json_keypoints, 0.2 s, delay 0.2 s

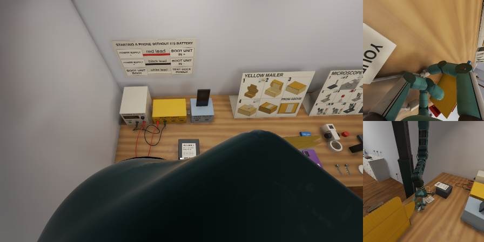R 28 -426 3, -10 -64 -76, -52 -62 59, 27, tips 0 28 103, 16 10 137, -16 9 137. Base. Head -42 62. Camera 78 -43 900, 35 -31 -88, -67 -74 0
{"arm": {"points": [40.3, -349.2, 94.1, 40.8, -411.7, -11.1, 16.1, -441.0, 16.9], "thumb": [0.0, 28.3, 103.1], "index": [16.5, 9.5, 136.6], "middle": [-16.2, 9.4, 136.6]}, "base": [0.0, 0.0, 0.000], "head": [-0.732, 1.081]}

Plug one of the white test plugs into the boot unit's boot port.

{"arm": {"points": [57.6, -357.7, 92.7, 37.6, -408.9, -16.6, 17.9, -441.2, 12.6], "thumb": [0.0, 29.3, 104.1], "index": [16.3, 9.4, 136.7], "middle": [-16.9, 9.6, 136.1]}, "head": [-0.729, 1.081]}
